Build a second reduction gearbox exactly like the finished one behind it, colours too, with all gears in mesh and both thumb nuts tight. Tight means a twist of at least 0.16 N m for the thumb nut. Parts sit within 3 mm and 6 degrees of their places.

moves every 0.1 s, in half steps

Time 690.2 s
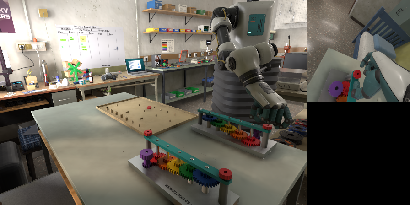C518 R586569382499600501544501410026t516518606i517575608m506544574r490540566l478539559e591526479

R501498502t501501500i500499500
R503498501500504500500t500503499i500496499m500500498r500500498l501500499
R503498501498508501500t501501500i500499500m501500500r500501500l501500500
R504498500498512501500t500503500i500497500m500500499r500500499l500500499
R503500501500516500500t500503501m500500501r500500501l500500501
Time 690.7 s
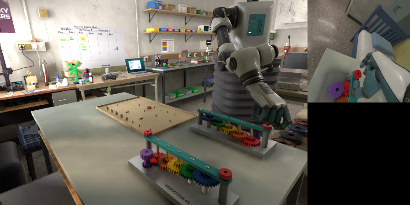C518 R586569382499600500538501408022t516521606i517572607m506544573r490540565l479539559e592527480

R503498501499522498500t500501500
R503500503499526498500t500502500i500499500
R503500503498528501500i500498499
R502500504498526501500t501500500i500500501
R502500504498522501500t500501500i500498500m500500499r500500499l500500499
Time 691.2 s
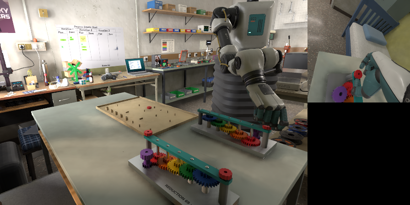C518 R586570382500600500517500401019t517523606i517571608m506544574r490540566l479539560e595530483

R501500502500514500500t501500500i500500501m500500501r499500500l500499500
R501498502500506500500r499500500
R501498502500502500500i500501500m500500501r500500501
Rr501500500
Rl500501500
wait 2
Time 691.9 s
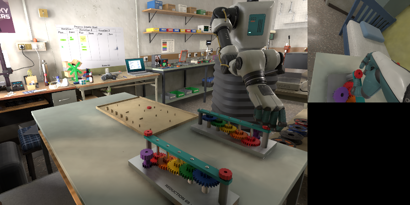C518 R586570382500600500512500401019t517523606i517571608m506544575r490540566l478539560e596531483

Rt500505500i500495500
hold
Ri501495500
Rt500502500i501495500
Rt500497500i501495500
Rt500497500i500499500
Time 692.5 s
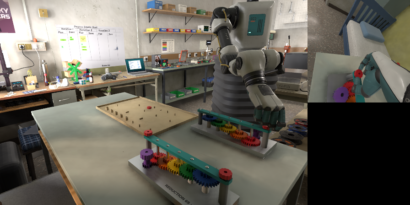C518 R586570382500600500512500401012t517526607i518564608m506544575r490540566l478539560e596531483

Rt500502499i500497498m500500498r500500499l501500499
Rt500508497i501493496m500500497r500500497l501500497
Rt501511496i502490495m500500497
Rm500500497r500500497l500500497
Rt501510496i502489495m500500497r500500497l500500498
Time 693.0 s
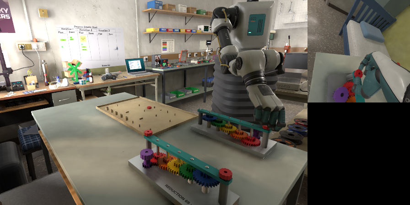C518 R585570382500600500512500401010t518529606i518564608m506544571r491540563l479540556e596531483

Rm500500497l500500498
Ri502488495m500500497r500500497l501501498
Rm500500497l500501498
Rm500500497r499500497l500501498
hold
Rm500500497r500501498l500501498
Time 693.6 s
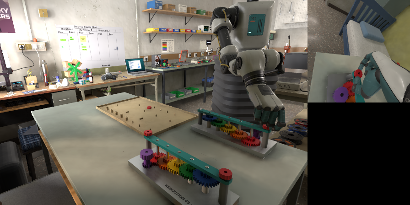C518 R585570382500600500512500401010t518529607i519563608m506544566r490540558l479541553e596531483

hold
hold
R503498503500504500500m500501499r499501499l500500499
R503498503500508500500
R503498503500510500500
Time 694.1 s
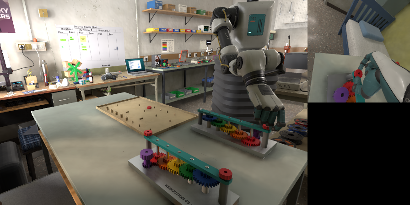C518 R585570382500600500509500400010t517529607i519564608m506545563r490541556l478541551e597531483

R503498503500510500500r500502499
R502498504500510500500
R502498504500510500500
R502498504500510500500
R502498504500510500500
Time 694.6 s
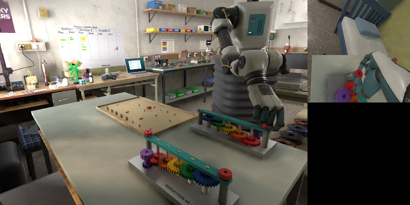C518 R586570382500600500501500400010t516529607i519564608m506545563r490543556l478541551e598532484

R502498504501510502500
R501498502501510502500
hold
R501498502500504500500
R501498502500504500500
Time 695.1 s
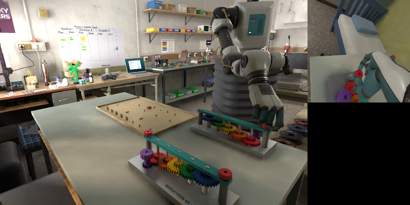C518 R586570382500600500495500400010t515529607i519564608m506545563r490543556l478541551e599532484

R501498502500506500500t505509495
hold
R501498502500504500500
R502498504500504500500
R502498504500504500500
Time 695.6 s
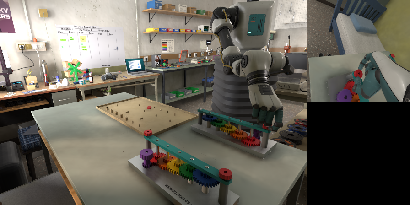C518 R585570382500600500492500400010t516529606i519564608m506545563r490543556l478541551e600532484

R502498504500504500500
R501496502500500500500
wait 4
Rt504509497i501489495
Rt502504499i500495498
Rt500499500i500501500
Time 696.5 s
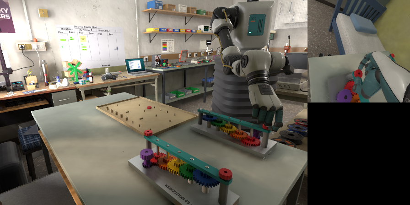C518 R585570382500600500492500400010t516529607i519564608m506545563r490543556l478541551e600532484

Rt500497500i500503500
Rt500495500i500505500
Rt500492500i499508499m500499504r500499502l500499502
Rt500495500i498506499m500500506r500498506l501498505
Rm500500506r500499505l500499504
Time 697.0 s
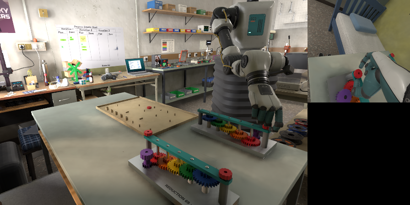C518 R585570382500600500491500400021t516521607i518572608m506544566r490542558l478540553e600532484

Rm500500506r500499503
R503494503i499500500m500499505r500498503l500500502
R503492503m500499504r500498504
R503488503r500499503
R503482503m500500501r500500502l500500502
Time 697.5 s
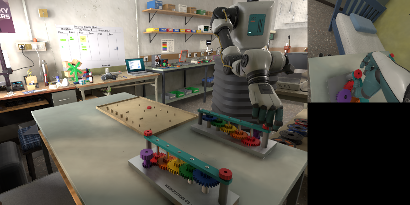C518 R585570382500600500491500400022t516521607i517572608m506543574r490539564l478540557e600532484

R503474501
R502470499r500501501
R502476499r500501501l501500501
R503486501l501499501
hold
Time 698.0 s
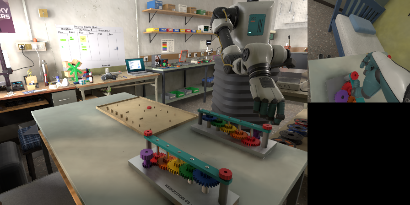C518 R586565382500600500491500400022t516521607i517572608m506543574r490540566l479539559e600531483

hold
R498494505
R492490512
R481484521
R472482531
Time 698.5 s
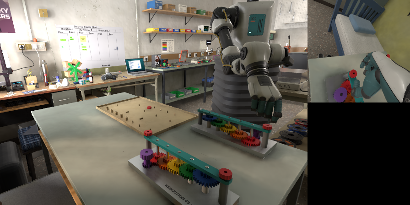C518 R584563384500600500491500400022t516521607i517572608m506543574r490540566l479539559e599532485

R457482544500498500500
R448486552500494500500
R441492557500492500500
R438496560500490500500
R439500562500488500500
